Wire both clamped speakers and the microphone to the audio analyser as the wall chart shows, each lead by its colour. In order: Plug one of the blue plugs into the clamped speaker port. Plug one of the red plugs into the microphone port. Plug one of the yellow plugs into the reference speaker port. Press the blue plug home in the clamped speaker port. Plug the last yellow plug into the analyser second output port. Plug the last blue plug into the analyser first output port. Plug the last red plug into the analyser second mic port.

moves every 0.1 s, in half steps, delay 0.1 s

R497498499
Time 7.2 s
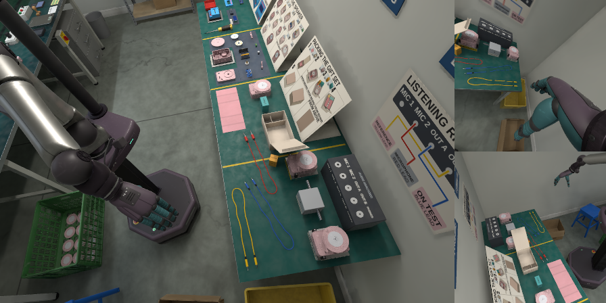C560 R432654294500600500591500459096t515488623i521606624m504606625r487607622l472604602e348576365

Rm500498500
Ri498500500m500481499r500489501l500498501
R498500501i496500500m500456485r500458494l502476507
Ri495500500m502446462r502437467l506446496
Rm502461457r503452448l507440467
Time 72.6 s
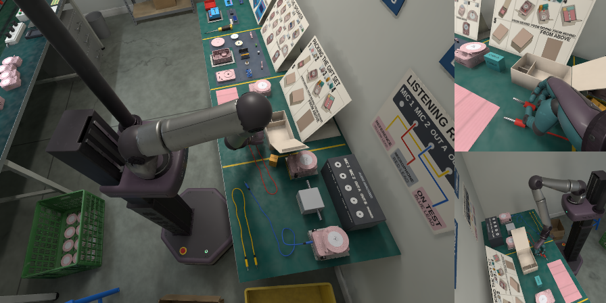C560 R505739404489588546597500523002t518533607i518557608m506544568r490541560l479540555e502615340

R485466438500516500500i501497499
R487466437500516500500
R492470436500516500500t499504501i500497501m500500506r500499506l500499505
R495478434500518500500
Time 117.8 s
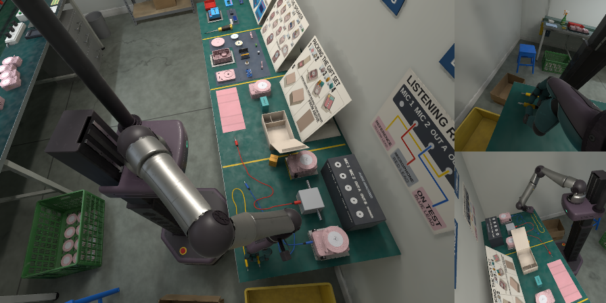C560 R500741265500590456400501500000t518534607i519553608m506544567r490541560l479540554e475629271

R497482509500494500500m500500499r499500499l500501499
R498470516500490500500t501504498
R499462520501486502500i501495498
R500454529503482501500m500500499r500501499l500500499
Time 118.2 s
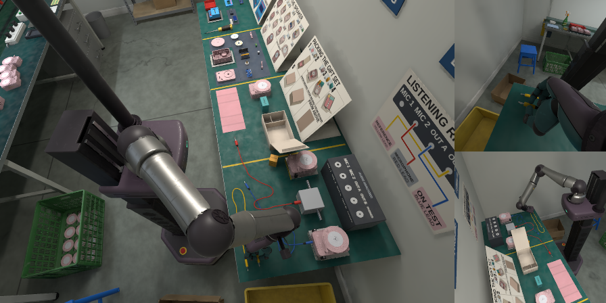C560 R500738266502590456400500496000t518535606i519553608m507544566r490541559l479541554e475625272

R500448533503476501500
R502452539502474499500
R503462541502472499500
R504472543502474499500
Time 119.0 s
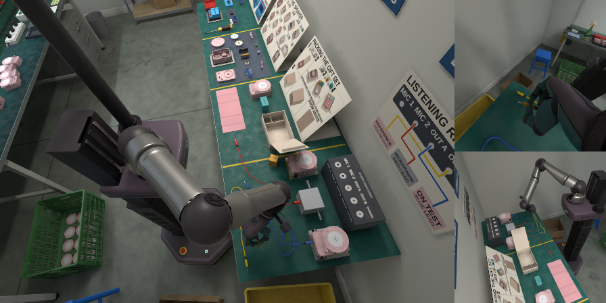C560 R502726279515591461405502468000t518534606i519552608m507544566r490542558l478541553e475614275

R504484550503472498500
R504486550503472498500
R504488550502474496500
R504490550502474496500
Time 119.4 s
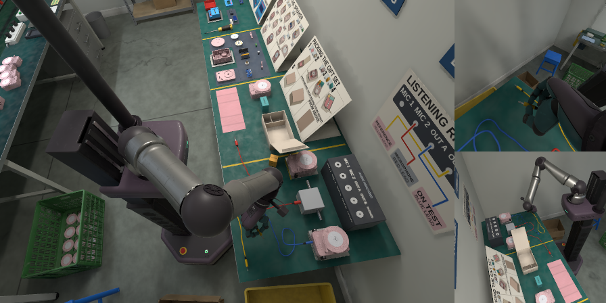C560 R503723287523591466412504452000t518534606i519552608m507544566r490542558l478541553e476610279

R506492549502472496500
R507492548502472496500e514496517
R507494548502472496500
R507496548505472497500
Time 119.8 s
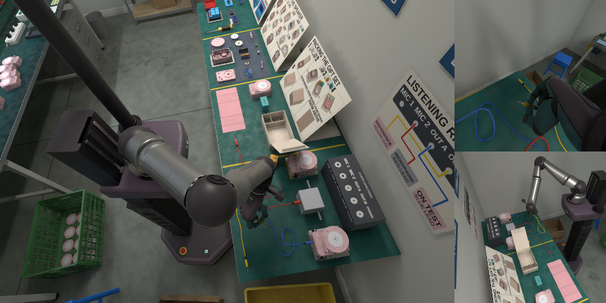C560 R505722296530591472422507438000t518534606i519552608m507544566r490542558l478541553e479608282

R507498548505472497500
R510498548507474496500
R510500548509474496500
R510500548511474495500
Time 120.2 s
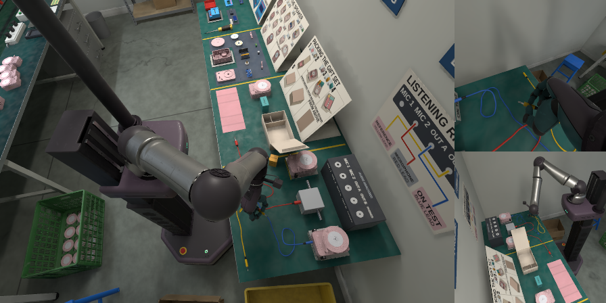C560 R507721306537591481434511425000t518534606i519552608m507544566r490542558l478541553e482607286

R510500548512474497500
R511500550511476495500e505502504
R512500552511474495500
R512502552511474495500
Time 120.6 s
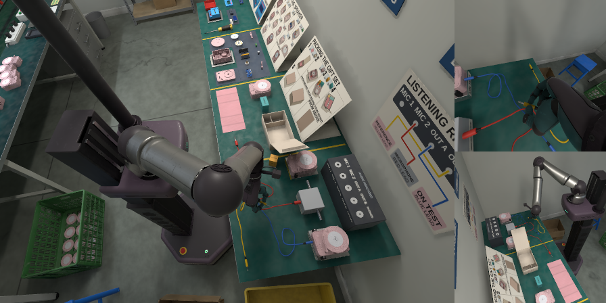C560 R509721314541591492446517418000t518534606i519552608m507544566r490542558l478541553e482606287

R514502551512474497500
R514504551512474497500
R515504552511476495500
R515506552511474495500
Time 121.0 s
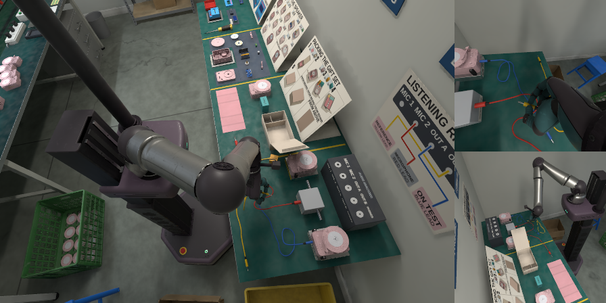C560 R512722323543590505459524412000t518534606i519552608m507544566r490542558l478541553e484607288

R515506555511474495500e512514507
R515506555512474497500
R516506557514476496500
R520512559515478497500
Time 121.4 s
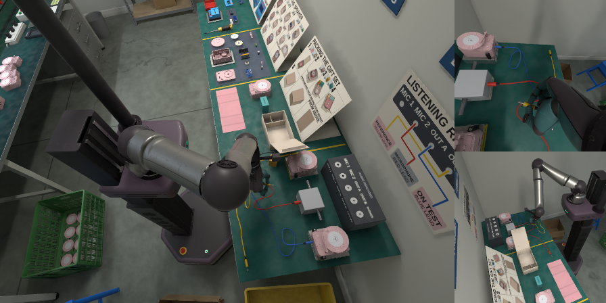C560 R515723333544588517474531409000t518534606i519552608m507544566r490542558l478541553e486609290

R519518562516480499500
R522524562517480501500
R522526560517482501500
R523530554516482499500
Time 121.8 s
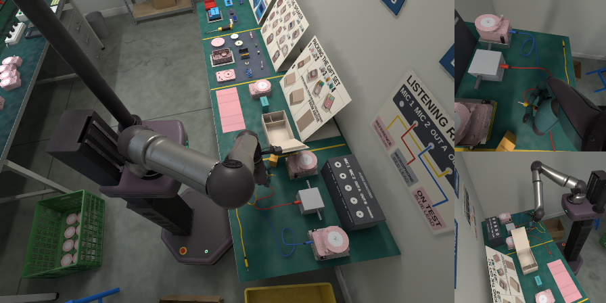C560 R519726344541586531486540409000t518534606i519552608m507544566r490542558l478541553e488612292

R526532550516482499500i501496497e514542503
R523534542514486500500t500503499r500500499
R521532532510490501500t500504498i501495496m500500499
R517526522507494500500t500505498i501494496m500500498l500501499
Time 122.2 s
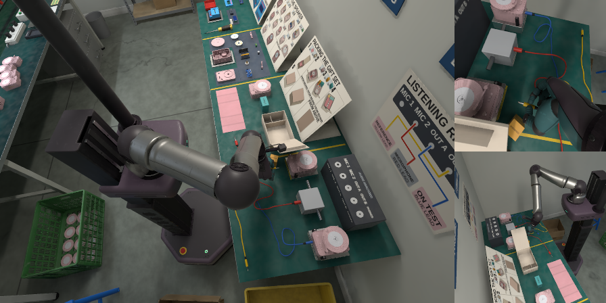C560 R524732354537582543495548412000t518534607i519552608m507544566r490542558l478541553e491619293

R513520516t500503498i501496497
R508510509m500501500
R503504505502498499500i500496497m500500501l501499500
Rt500503499
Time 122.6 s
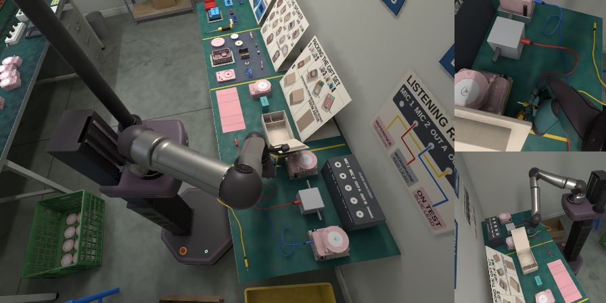C560 R527736358536581547498551414000t518534606i520552608m507545564r490542558l478542552e493623294

R499498498
hold
hold
hold
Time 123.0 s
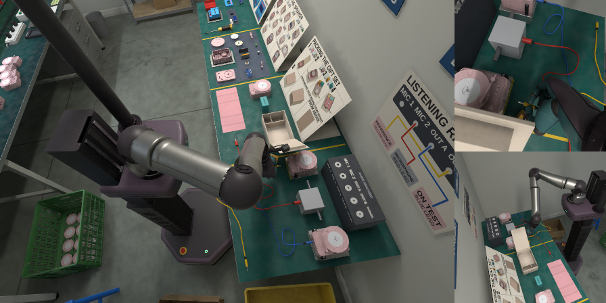C560 R527736358536580547499551414000t518534607i519552608m507544565r490542558l479541552e492623294

R498498501503500501500t500504498
R498498501507498500500i501495497
R500500500514496500500l500501500
R502502499521494498500m500500499
R504504499523494499500
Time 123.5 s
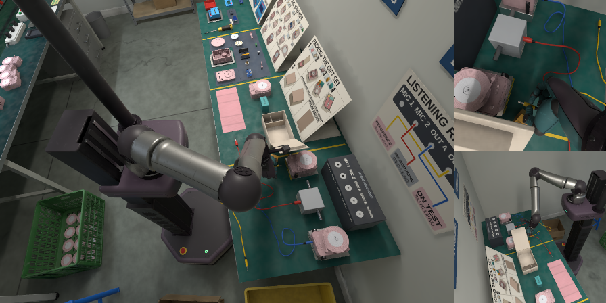C560 R527736358535579551499554416000t518534606i519552608m507544565r490542558l479541552e491623292

R507504500523494499500
R507502500523494499500
R507502500523496499500
R507500500523496499500e472520461
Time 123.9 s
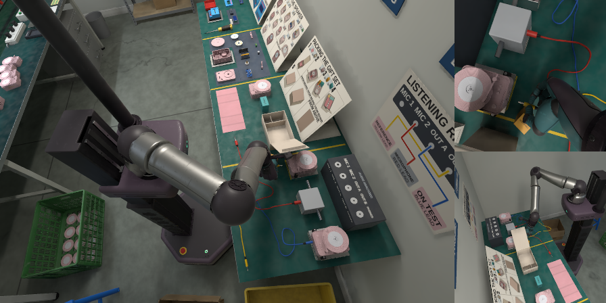C560 R528736359534571562502565424000t518534606i519552608m507544564r490542558l478542552e487625285

R508502502524496501500
R510500501524496501500
R511502502524498501500
R511502502525500502500
